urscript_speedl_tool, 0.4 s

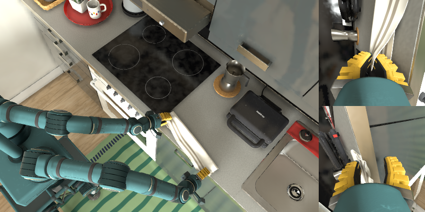R 247 1336 302, 64 56 53, -43 83 -36, 52. L 86 1293 580, 84 38 39, -34 93 -16, 0. Camera 2226, 3 89 45, 100 -3 0

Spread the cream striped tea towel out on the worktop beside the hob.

speedl(in_tool([0.001, -0.036, -0.012, 0.40, 0.00, 0.00]), a=5) # right
rq_move(246) # right
speedl(in_tool([0.000, 0.000, 0.000, 0.00, 0.00, 0.00]), a=5) # left
rq_move(255) # left
